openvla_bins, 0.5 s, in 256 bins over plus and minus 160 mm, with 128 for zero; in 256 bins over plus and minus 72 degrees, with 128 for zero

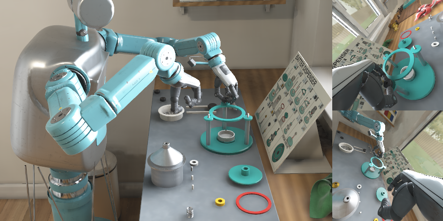R 57 1 1321, 3 89 45, 78 -30 55, 13, tips 17 27 106, 17 67 108, 6 43 74. L 217 -31 1695, 3 89 46, -68 -32 66, 10, tips 18 -29 106, 18 -64 107, 7 -44 70. Base. Camera 865, -3 -89 -45

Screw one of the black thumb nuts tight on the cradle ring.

128 128 128 128 128 128 36 128 128 128 128 128 128 128 128 128 128 130 125 130 214 171 0 128 128 128 128 128 128 128 128 124 128 128 128
